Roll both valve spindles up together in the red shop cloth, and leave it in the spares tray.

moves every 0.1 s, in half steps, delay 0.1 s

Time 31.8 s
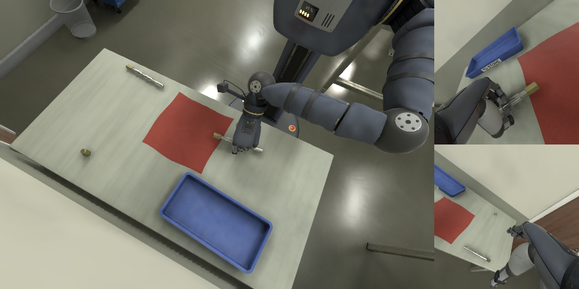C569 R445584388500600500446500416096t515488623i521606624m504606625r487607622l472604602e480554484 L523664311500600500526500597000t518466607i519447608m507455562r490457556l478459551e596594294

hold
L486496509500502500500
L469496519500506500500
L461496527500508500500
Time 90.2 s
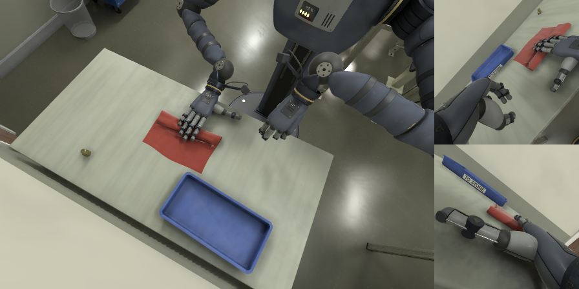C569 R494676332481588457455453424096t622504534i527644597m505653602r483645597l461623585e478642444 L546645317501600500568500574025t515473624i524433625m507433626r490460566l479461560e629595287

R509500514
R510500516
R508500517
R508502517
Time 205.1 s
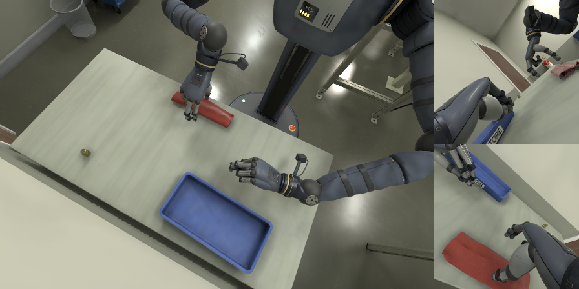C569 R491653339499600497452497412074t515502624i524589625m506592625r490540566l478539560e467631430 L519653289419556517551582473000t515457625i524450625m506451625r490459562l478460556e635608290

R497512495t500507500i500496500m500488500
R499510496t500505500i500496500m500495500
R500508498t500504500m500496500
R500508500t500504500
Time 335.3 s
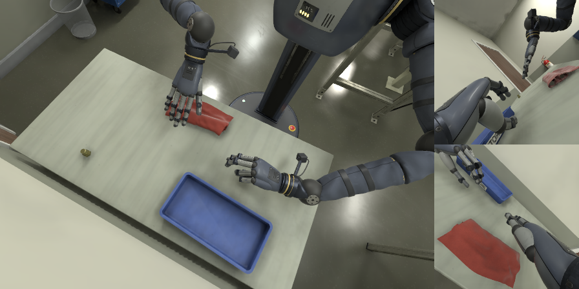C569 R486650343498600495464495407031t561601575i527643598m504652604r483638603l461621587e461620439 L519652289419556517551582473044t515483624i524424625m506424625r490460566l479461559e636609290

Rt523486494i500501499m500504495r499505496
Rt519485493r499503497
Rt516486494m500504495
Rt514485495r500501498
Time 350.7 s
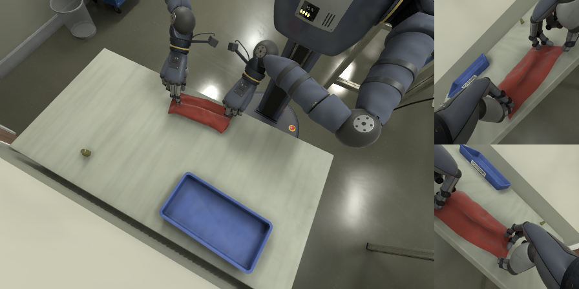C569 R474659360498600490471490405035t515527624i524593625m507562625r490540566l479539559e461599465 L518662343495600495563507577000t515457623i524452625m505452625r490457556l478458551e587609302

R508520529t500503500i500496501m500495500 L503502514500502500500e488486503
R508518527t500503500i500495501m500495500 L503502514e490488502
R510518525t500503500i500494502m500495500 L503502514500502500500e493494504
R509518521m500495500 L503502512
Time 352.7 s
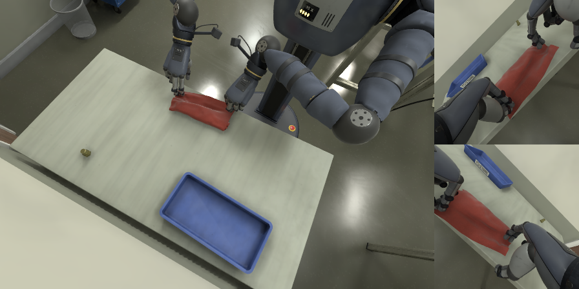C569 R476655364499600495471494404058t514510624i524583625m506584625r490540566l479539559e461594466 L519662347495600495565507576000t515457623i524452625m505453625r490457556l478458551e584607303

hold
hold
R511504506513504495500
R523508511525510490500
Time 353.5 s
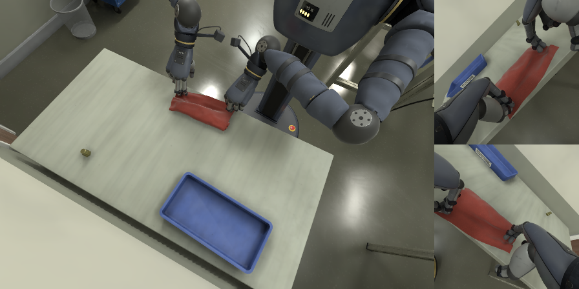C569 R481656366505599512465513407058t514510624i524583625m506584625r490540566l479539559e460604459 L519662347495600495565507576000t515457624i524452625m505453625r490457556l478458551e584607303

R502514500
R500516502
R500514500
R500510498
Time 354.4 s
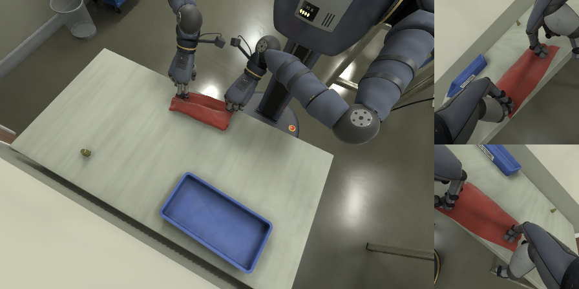C569 R481660366505599513465514407058t514510624i524583625m506584625r490540566l479539559e461605459 L519662347495600495565507576000t515457623i524452625m505453625r490457556l478458551e584607303

R505500511504502499500
R507500515504502499500
R508500517505502497500
R508498519505502497500
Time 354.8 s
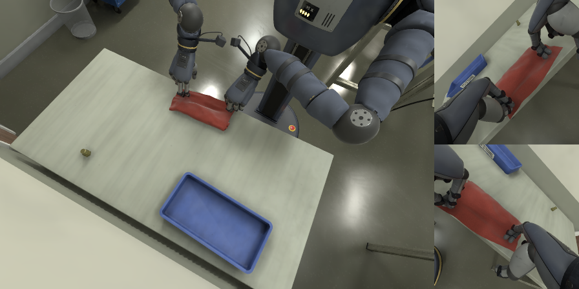C569 R482660369506599515464516408058t514510624i524583625m506584625r490540566l479539559e461604460 L519662347495600495565507576000t515457624i524452625m505453625r490457556l478458551e584607303

R510498518506502499500
R510500518504502499500
R507500515504502499500
R502500510
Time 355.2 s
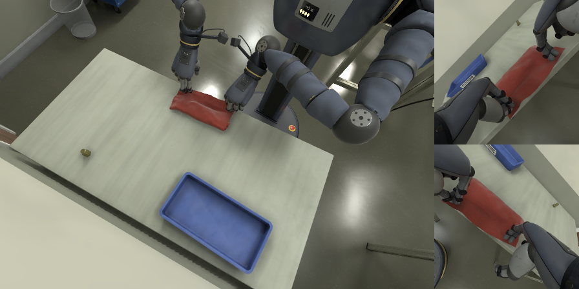C569 R484660373507598518462519409058t514510624i524583625m506584625r490540566l479539559e461602462 L519662347495600495565507576000t515457623i524452625m505453625r490457556l478458551e584607303

R500500502
hold
hold
R500486500 L500488500i498507497m500505497
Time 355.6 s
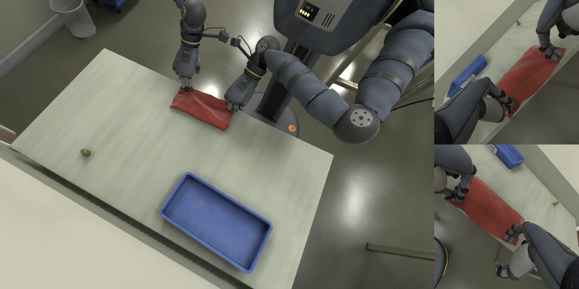C569 R484660374508598519462520410058t514510624i524583625m506584625r490540566l479539559e461601462 L519662347495600495565507576000t515457623i524452625m505453625r490457556l478458551e584607303

R500470500 L500476498t501499499i500497501m501495500r500501502l500501501e493472495
R499468496 L500470498500502500500t500518502i502481503m502477503r500503506l501501503e490458494
R497476488498498498500 L499470496t500526502i501472501m501467502r500502506l501502507e494460493
R492480473492496500500 L491474488504500501500t499529501i500472499m500476500r500501505l500501504
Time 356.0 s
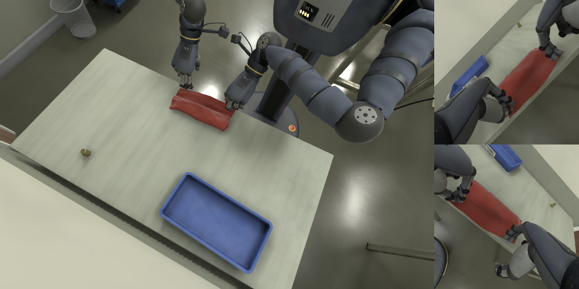C569 R484654373508598518462520410058t514510624i524583625m506584625r490540566l479539559e460600462 L519657347495600495565507576011t515466625i525442628m507438627r490459560l478459553e583600302

R487484458488494501500 L485478479506500501500i499482498m499485498
R484488446484492500500 L480480467507500503500i498490498m500494499r500500502l500500502
R483492442484490500500 L477484460509500504500r500500502
R484498444484490500500 L475490462507500505500r500500502
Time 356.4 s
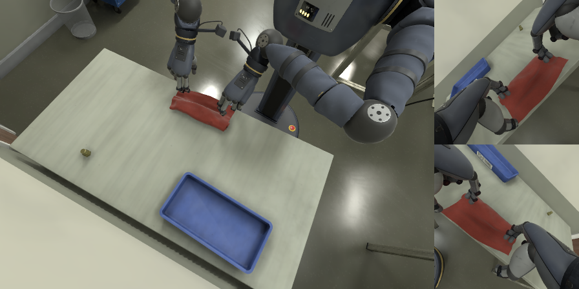C569 R481651363507599509467511406058t514510624i524583625m506584625r490540566l479539559e460605457 L515652342494600500565504576056t514489625i524418626m506417625r490459564l478460558e587597299

R483502451485492499500e498516480 L478498466505500503500r500500502
R484506456487494499500 L479504470505500503500l501501501
R487510460487494499500 L479510472505500503500
R490514463489494498500 L482514475
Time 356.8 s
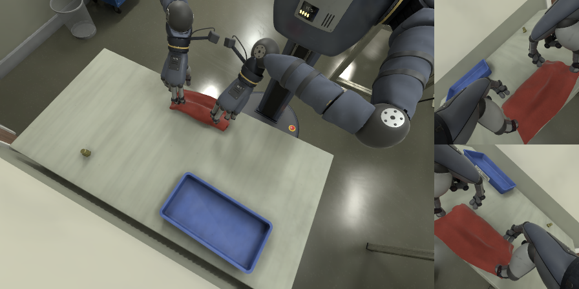C569 R478652352508600500473502404058t514510624i524583625m506584625r490540566l479539559e459609453 L510652334492600504565502576058t514490625i523417625m507417625r490459566l479461559e590597297

R491514469491496498500 L485514479502500502500
R496508480 L491508488
R499502494498498500500
hold
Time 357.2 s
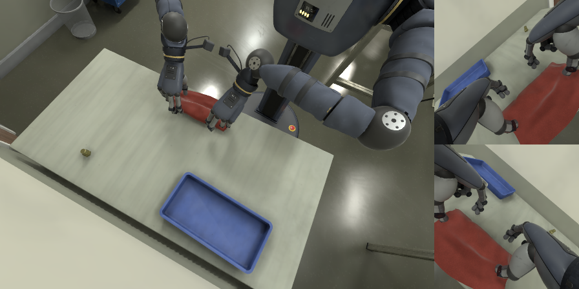C569 R476654346510599495476497403058t514510624i524583625m506584625r490540566l479539559e460612451 L507654331491599506565501576058t514490625i523417625m507417625r490459566l479461559e591598297

R500500502
R500502500 L500502500
R499512494 L495510497
R498522490 L493520495
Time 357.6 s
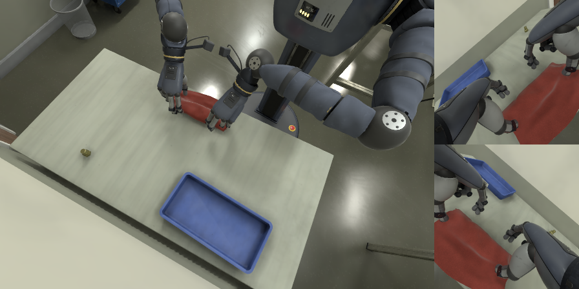C569 R476654346509599495476497403058t514510624i524583625m506584625r490540566l479539559e460612450 L507655331491599505565502576058t514490625i523417625m507417625r490459566l479461559e591598297

R498522492 L495524497
R497518497 L500522500
R500516500 L500518502
R500514500 L500512502
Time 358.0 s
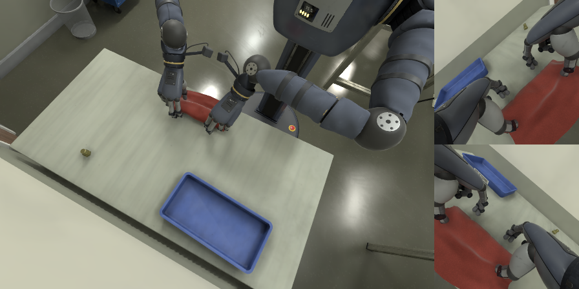C569 R475659345509599495476497403058t514510624i524583625m506584625r490540566l479539559e461615450 L506660330491599505565502576058t514490625i523417625m507417625r490459566l479461559e591600297

R500510500 L500508500
R500506500
L500502498
hold
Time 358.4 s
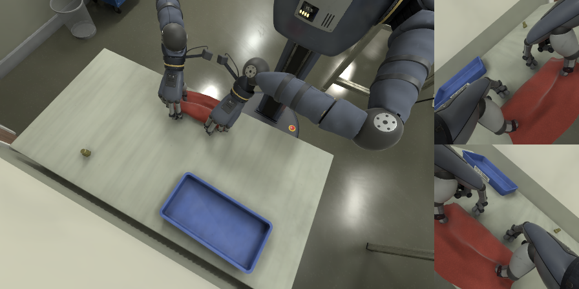C569 R475661345509599495476497403058t514510624i524583625m506584625r490540566l479539559e461615450 L506661330491599505565502576058t514490625i523417625m507417625r490459566l479461559e591601298

hold
hold
R501500504t501510500i500491500m500492500 L502500502t501492500i500508500m500509500
R501500506t501513500i500488500m500488500 L503500503t501488500i500512500m500512500
R503500505t500512500i500488500m500488500 L503500503t500489500i500512500m500512500
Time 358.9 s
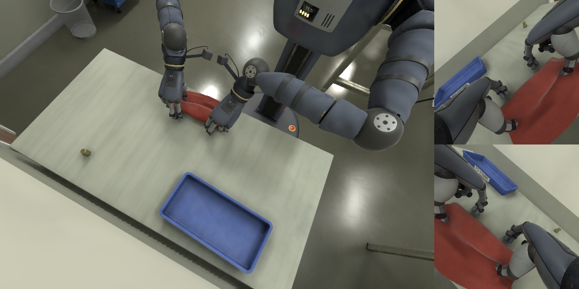C569 R476661345509599495476497403044t515517624i524575625m506576625r490540566l479539559e461615451 L506661330491599505565502576044t515483625i523424625m507425626r490459566l479461559e591601298

R503500505t500501500i500499500m500499500 L503500503t500495500i500505500m500506500
R501500506t500505499i500498499m500499499r500501499l500500499 L503500503t500496500i500504500m500503500
R501500506t501510498i499495499m500496499r500500497l500500497 L503500503t500499499i500502499
Rt501511498i499493499l501500497 L503500505t500494499i500505499m500504499r500500499l500500499
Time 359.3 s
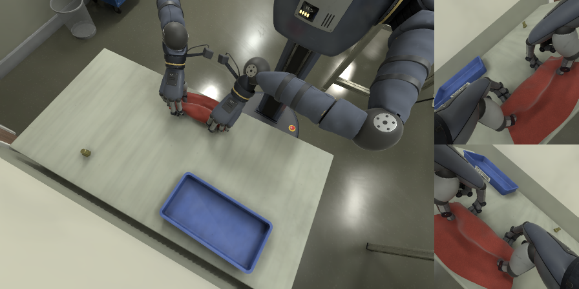C569 R476661346509599495476497403033t515523624i524572625m506572624r490540565l479539558e461614452 L507661331491599505565502576034t515478625i524428626m506431626r490459566l479461559e591601298

Rr500500497 Lt500489498i499508499m500506498r500500497l500500497
Rt500509499m500495499r500500497l501501498 Lt500487498i499508499m500506498
Rt500507499m500496499l500500498 Lr500500497l501500497
Rt500507499i500495499r500500497l500500498 Lt500488497i500508498r500500497
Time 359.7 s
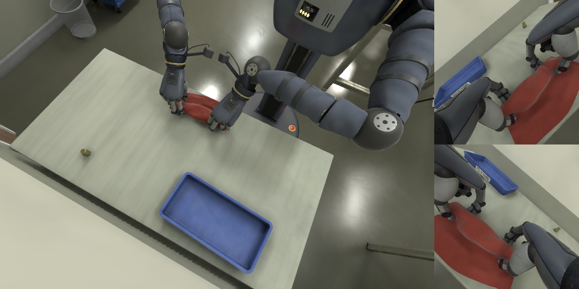C569 R476661347509599495476497403030t516525624i523570625m507570625r490540561l479540555e461614452 L507661332491599505565502576031t516477625i523430626m507433625r490459563l479461556e591601298

Rt500508498i500494499m500495499l500500498 Lm499505499l501499498
Rt500509498r500501497l500501498 Lt500490498r500500497l500500498
Rl500501498 Lt499489498i499507499l500500498
Rt500510498 Lt499488498i499508499r499500497l500500498
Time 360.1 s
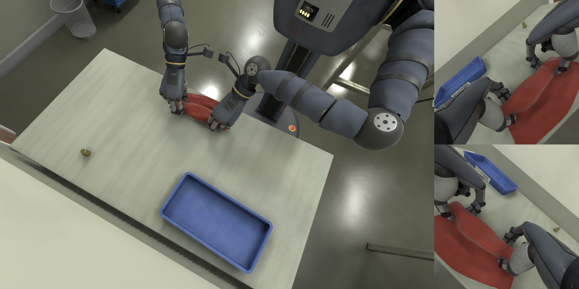C569 R476661347509599495476497403029t516525624i524569625m507569625r490541558l479540552e461614452 L507661332491599505565502576030t517477624i524430625m506434625r491460559l479461554e591601298

Ri499494499r500501499l500501499 L500504500l500499498
R500502500m499495499l500501499 Lt499488498i499507499r500499498
Rr499501499 Lt499490498l500499499
Rr499501499 Lt499492498i500505499m500503499r500498499l500499500
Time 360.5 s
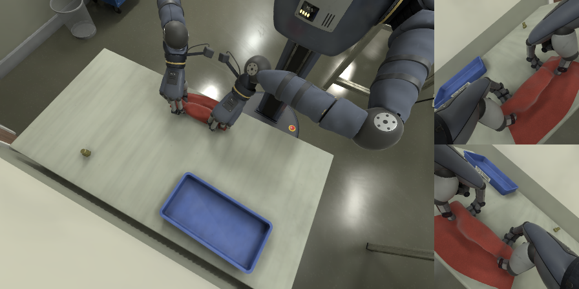C569 R476661347509599495476497403028t517525624i523568625m506569625r490542557l478542551e461614452 L507661332491599505565502576030t517477625i524431626m506434625r490459557l479460552e591601298

Lt499494499r499499500
Rr500501499 Lt498494499i500504499m501502499r500500502l500500502
hold
Rt499509498 Lr500500502l501501502
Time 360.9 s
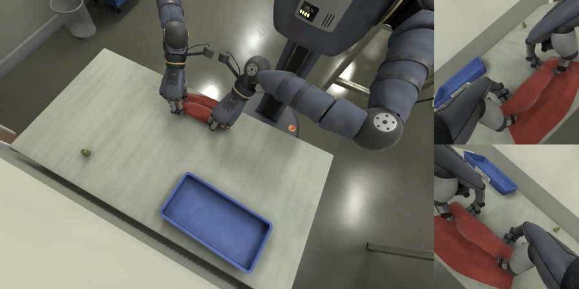C569 R476661347509599495476497403028t517525624i523568625m506569625r490543556l478542551e461614452 L507661332491599505565502576031t517478625i524430626m507434625r490458558l478459553e591601298

Ri500495499 Lt499491499i499505499m500503500
Rt499506499i500497499m500497499r500500501 Lt499490498i499506499m499504499
Rt499507499i500496499r500500502l501500501 Lt499489498i499507499r500499498l500499499
Rt499508498m500496499 Lt499490498i499506499
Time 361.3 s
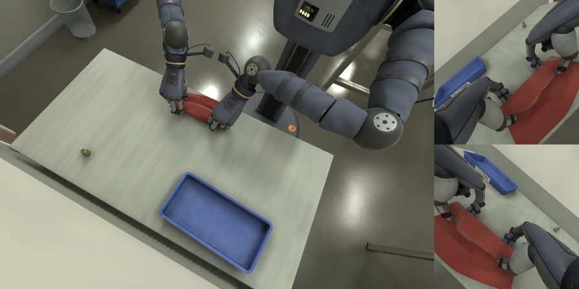C569 R476661347509599495476497403029t517525624i524568625m506569625r490542557l478542551e461614452 L507661332491599505565502576031t516478625i524430626m506434625r490458559l479460554e591601298

Lt499492499
Rt499509498i499495499 Lt499493499i500505499m500503499
Rr500500499 Lt499494499r500501501l500500501
Rt499510498m500495499 Lt499494499m500502500r500501502l500501501
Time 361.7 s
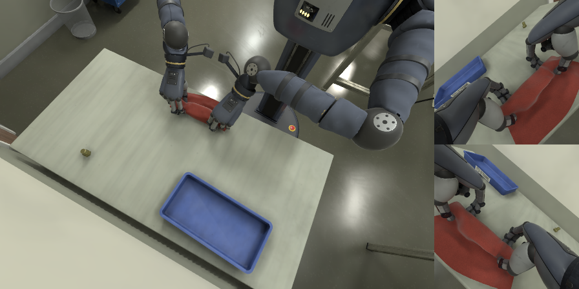C569 R476661347509599495476497403029t517525624i523568625m506569625r490542558l479542552e461614452 L507661332491599505565502576031t516478625i524430626m506434625r490458558l478459553e591601298

Rt499511498i500494499l500500499 Lt499494499i499504499r500501502l500501502
Rr500501499 Lr500501502
Rt499510498i500495499 Lt499495499r500500502l501500502
Rt499508498 Lt499494499
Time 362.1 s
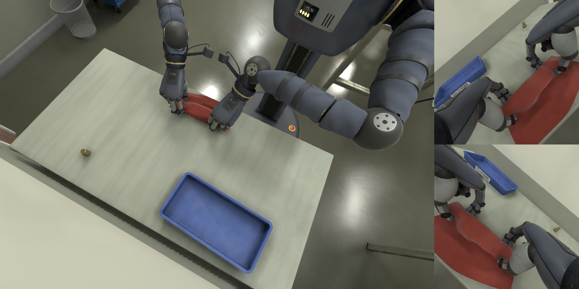C569 R476661347509599495476497403029t517525624i524568625m506569625r490543556l478542551e461614452 L507661332491599505565502576032t516479625i524430626m506434626r490459561l478460555e591601298

Rt499509498 Lt499492499i500505499
Lt499490498i500507499m500503498r500500499l500500499
Rt499508499i499496500m500497499 Lt499489498m500504498r500500497l500500498
Rr500499501l500499501 Lt499490498
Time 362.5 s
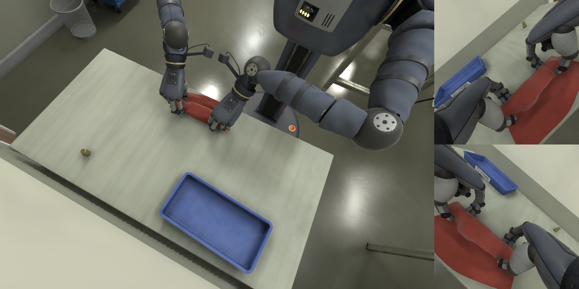C569 R476661347509599495476497403029t516524624i524568625m506569625r490543556l478542551e461614452 L507661332491599505565502576031t517478625i524430626m506434625r490459560l479460555e591601298

Rr500499502l500499502 Lr500499498l500499498
Rm500496499 Lm500503499r499499498
Rt499507499i500496499m500497499 Lt499491499i499506499
Rt499505499i500497499
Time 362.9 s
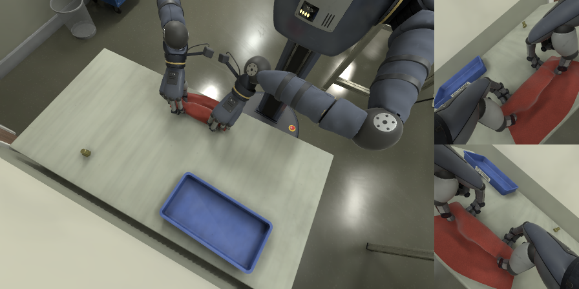C569 R476661347509599495476497403029t516524625i523568626m506569625r490542558l478541553e461614452 L507661332491599505565502576031t517478625i524430626m506434625r490458558l478459553e591601298

Rt499504499m500498499r500499501l501500501 Lt499492499
Rr500499502l501499502 Lt499493499i500505499m500502500r500500501
Rm500498500r500499503l501499503 Lt499494499r500501502l501501501
Rt499507499i500496499m500497500 Lt499495499i500504499m500501500r500501503l501501502
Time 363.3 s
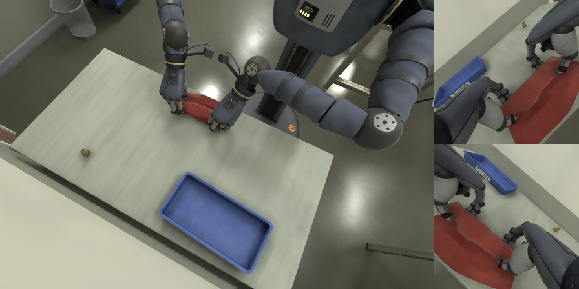C569 R476661347509599495476497403030t516524624i524568626m506569625r490541560l479540555e461614452 L507661332491599505565502576031t517478625i524430626m506434625r490458559l478459553e591601298

Rt499510498i500495499m500495499r499500500l500501500 Ll501501502
Rr500501497l500501498 Lt499496499r500500503l500501502
Rt499509498m500496499 Ll500500502
Rt499507499i499496499m500497499r500501498l500500498 Lt499494499l500500502
